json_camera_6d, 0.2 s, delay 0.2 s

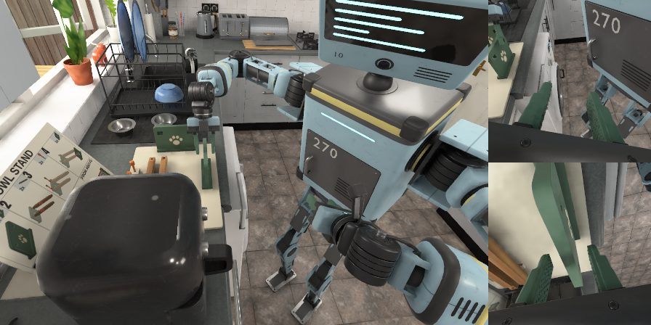R -143 -45 936, 2 96 28, 99 -6 14, 45. L 187 97 617, -11 -27 96, 95 27 18, 45. Base. Camera 708, 5 -76 -65
{"right": {"position": [-0.143, -0.045, 0.936], "rotation": [-0.148, -0.273, 0.950, 0.989, -0.061, 0.137], "gripper": 0.045}, "left": {"position": [0.187, 0.097, 0.617], "rotation": [0.307, -0.924, -0.229, 0.946, 0.269, 0.182], "gripper": 0.045}, "base": [0.000, 0.000, 0.000]}

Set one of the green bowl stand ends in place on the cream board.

{"right": {"position": [-0.144, -0.025, 0.954], "rotation": [-0.148, -0.273, 0.950, 0.989, -0.057, 0.138], "gripper": 0.045}, "left": {"position": [0.187, 0.097, 0.617], "rotation": [0.307, -0.924, -0.229, 0.946, 0.269, 0.182], "gripper": 0.045}, "base": [0.000, 0.000, 0.000]}
